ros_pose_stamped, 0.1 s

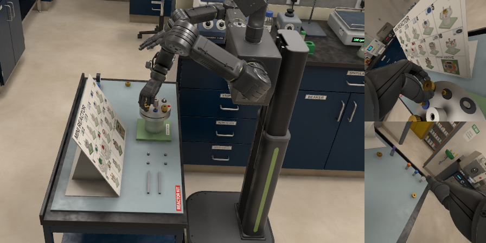R 407 -371 209, 0 -1 -100, 100 1 0, 23, tips 46 87 62, 23 120 82, 4 126 90, -15 122 82, -33 103 72. L 452 40 169, 0 0 -100, -58 -81 0, 19, tips 13 -22 104, 20 -54 105, 5 -53 105, -8 -34 53, -18 -33 48. Base. Camera 452 1534 1146, -8 -82 -57, -100 4 8
right_pose: {position: {x: 0.4075, y: -0.3706, z: 0.2086}, orientation: {x: 0.705, y: 0.709, z: -0.002, w: 0.003}}
right_gripper: {position: 0.0233}
right_thumb: {thumb_x: 0.0461, thumb_y: 0.0872, thumb_z: 0.0621}
right_index: {index_x: 0.0227, index_y: 0.1204, index_z: 0.0815}
right_middle: {middle_x: 0.0035, middle_y: 0.1257, middle_z: 0.0896}
right_ring: {ring_x: -0.0149, ring_y: 0.1220, ring_z: 0.0820}
right_little: {little_x: -0.0332, little_y: 0.1031, little_z: 0.0717}
left_pose: {position: {x: 0.4516, y: 0.0401, z: 0.1689}, orientation: {x: -0.952, y: 0.307, z: -0.001, w: 0.002}}
left_gripper: {position: 0.0193}
left_thumb: {thumb_x: 0.0126, thumb_y: -0.0217, thumb_z: 0.1039}
left_index: {index_x: 0.0198, index_y: -0.0542, index_z: 0.1051}
left_middle: {middle_x: 0.0052, middle_y: -0.0530, middle_z: 0.1048}
left_ring: {ring_x: -0.0083, ring_y: -0.0337, ring_z: 0.0525}
left_little: {little_x: -0.0176, little_y: -0.0331, little_z: 0.0476}
base: {forward: 0.0000, left: 0.0000, turn_left: 0.000}

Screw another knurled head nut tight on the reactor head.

right_pose: {position: {x: 0.4072, y: -0.3706, z: 0.2086}, orientation: {x: 0.705, y: 0.709, z: -0.003, w: 0.004}}
right_thumb: {thumb_x: 0.0461, thumb_y: 0.0871, thumb_z: 0.0621}
right_index: {index_x: 0.0228, index_y: 0.1204, index_z: 0.0816}
right_middle: {middle_x: 0.0035, middle_y: 0.1291, middle_z: 0.0852}
right_ring: {ring_x: -0.0150, ring_y: 0.1220, ring_z: 0.0820}
right_little: {little_x: -0.0337, little_y: 0.1022, little_z: 0.0720}
left_pose: {position: {x: 0.4513, y: 0.0391, z: 0.1685}, orientation: {x: -0.842, y: 0.539, z: 0.003, w: 0.001}}
left_gripper: {position: 0.0041}
left_thumb: {thumb_x: 0.0136, thumb_y: -0.0313, thumb_z: 0.1017}
left_index: {index_x: 0.0190, index_y: -0.0485, index_z: 0.1037}
left_middle: {middle_x: 0.0054, middle_y: -0.0485, middle_z: 0.1029}
left_ring: {ring_x: -0.0084, ring_y: -0.0338, ring_z: 0.0514}
left_little: {little_x: -0.0168, little_y: -0.0331, little_z: 0.0464}
base: {forward: 0.0000, left: -0.0001, turn_left: 0.000}
